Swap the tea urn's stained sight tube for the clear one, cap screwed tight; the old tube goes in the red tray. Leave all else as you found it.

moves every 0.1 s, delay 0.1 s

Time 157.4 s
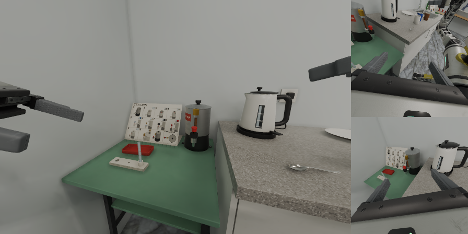C514 R569493305470528591594492533110e625538249 L455514293590539520522499403110e373549251 E505514

hold
R500499500 L500499500
R500495500e500495500 L500495500e500495500
R500490500e500489500 L500490500e500490500
R500485500e500484499 L500485500e500486500
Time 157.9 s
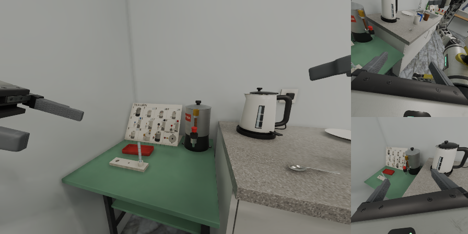C514 R570493305470528591594492533110e625538249 L455514293590539520522499403110e372548251 E505514

R500481500e500481500 L500481500e500481500
R500477500e499477502 L500476500e499475498
R500472500e498474504 L500472500e498468495
R500474500e498475503 L500474500e498470495
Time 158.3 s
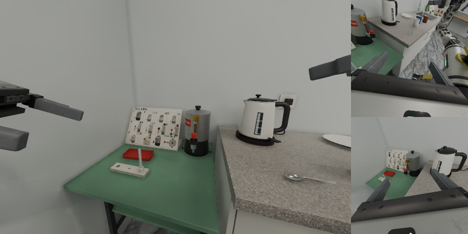C514 R570492305470528591594492533110e625538250 L455513293590539520522499403110e372546250 E505514

R500481500e500481501 L500481500e500480499
R500481500e500481500 L500481501e500481500
R500479500e500479500 L500479501e500478500
R500480500e500480499 L500479500e500480501
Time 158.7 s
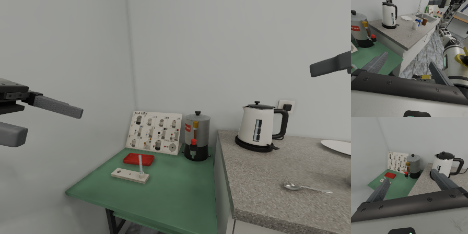C514 R570492305470528591594492533110e625538251 L455513293590539520522499403110e372547249 E505514

R500483500e500483500 L500483500e500484501
R500485500e500485500 L500485500e500485500
R500485500e500485500 L500485500e500486500
R500484500e500484500 L500484500e500484500
